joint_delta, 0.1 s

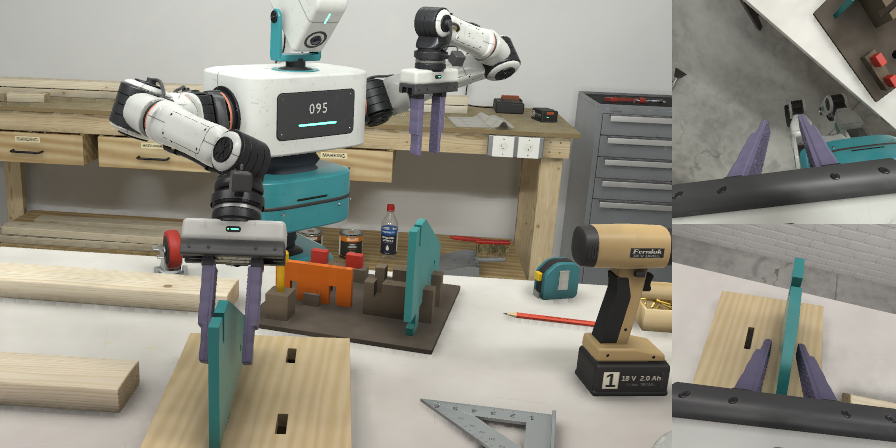R joints 108 47 -120 52 -96 60 -130, 675 -566 118, 43 -37 -83, -65 -76 0, 40. L joints 122 53 -80 129 128 -104 83, 273 194 229, 0 0 -100, 0 -100 0, 46. Torso joints 330. Base. Camera 1453 -1070 553, -73 63 -28, 65 76 3

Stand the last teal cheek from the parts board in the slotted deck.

R536518497551485528523500 B500500500
